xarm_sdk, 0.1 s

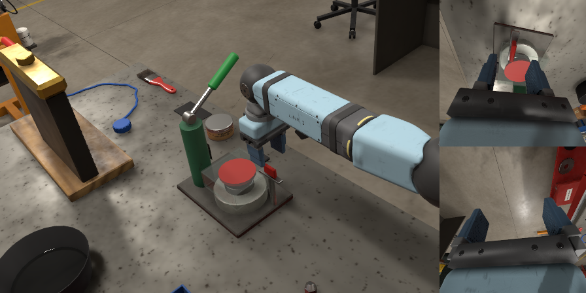R 586 85 320, 0 0 -100, 0 100 0, 94. L 472 695 174, 0 0 -100, 0 100 0, 50. Camera -148 1198 817, 68 -42 -61, -62 -77 -15
right.set_servo_cartesian([586.2, 84.8, 320.4, -180.0, 0.0, 180.0])
right.set_gripper_position(850)
left.set_servo_cartesian([472.0, 695.1, 174.0, -179.9, 0.0, 180.0])
left.set_gripper_position(453)

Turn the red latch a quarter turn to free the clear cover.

right.set_servo_cartesian([586.2, 84.9, 320.4, -180.0, 0.0, 180.0])
left.set_servo_cartesian([472.0, 695.1, 157.0, -179.9, 0.0, 180.0])
left.set_gripper_position(363)
